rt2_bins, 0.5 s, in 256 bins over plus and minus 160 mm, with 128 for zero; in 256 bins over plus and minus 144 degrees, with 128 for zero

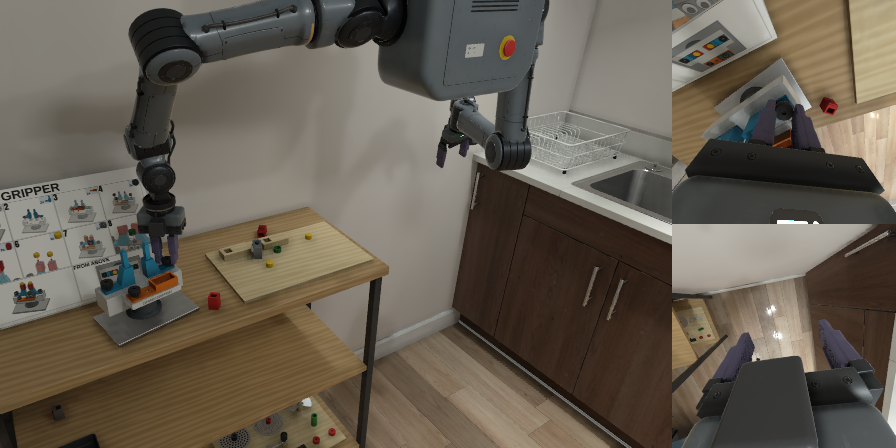R 350 -446 164, 24 -21 -95, -3 -98 21, 94. L 273 570 125, 0 0 -100, -55 -83 0, 25. Base. Camera -788 855 775, 72 -52 -47, -57 -82 4

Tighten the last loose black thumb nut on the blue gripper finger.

0 128 128 128 128 128 128 0 128 128 128 128 128 89 146 128 128 128
